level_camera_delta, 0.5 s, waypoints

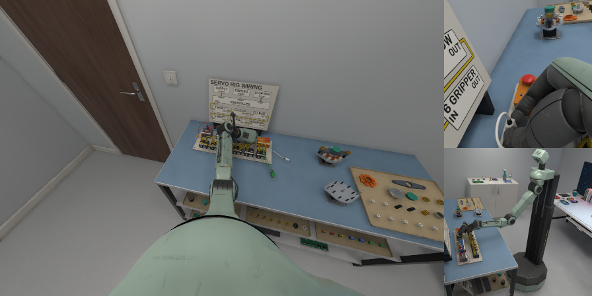R 186 699 707, 22 73 65, 94 1 -33, 3, tips 20 41 149, 21 72 150, 8 54 76, -13 51 68. Base. Head -8 50. Camera 777, 0 76 65, 100 0 0

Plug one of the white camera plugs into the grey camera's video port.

R495465479498499499503t500498500i500502499m500500502r500499502 B500500500 E501500
